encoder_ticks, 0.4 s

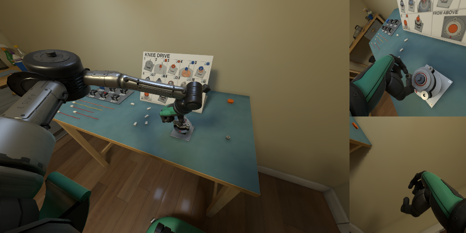R joints 101 117 -112 135 -10 -27 67, 453 -438 131, 62 -33 -71, 79 23 58, 15, tips 17 26 107, 17 68 108, 6 43 74, -10 40 66, -21 39 60. L joints 108 40 -109 113 69 -104 140, 469 189 68, 0 0 -100, -36 -93 0, 7, tips 18 -31 106, 18 -62 107, 6 -44 67, -10 -40 60, -22 -39 54. Torso joints 241. Base. Head 22 36. Camera 136 32 448, 67 30 -68, 37 -93 -5
3195,3375,776,3585,1937,1737,2808,15,17,26,107,17,68,108,6,43,74,-10,40,66,-21,39,60,3275,2503,806,3330,2836,862,3637,7,18,-31,106,18,-62,107,6,-44,67,-10,-40,60,-22,-39,54,241,0,0,2048,2298,2457

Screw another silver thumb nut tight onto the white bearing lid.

3192,3377,783,3589,1943,1736,2804,14,17,26,107,17,68,108,6,44,73,-10,40,66,-21,40,60,3328,2536,753,3387,2790,937,3529,0,18,-38,104,19,-56,105,7,-43,71,-10,-41,63,-21,-39,57,240,0,0,2048,2298,2457
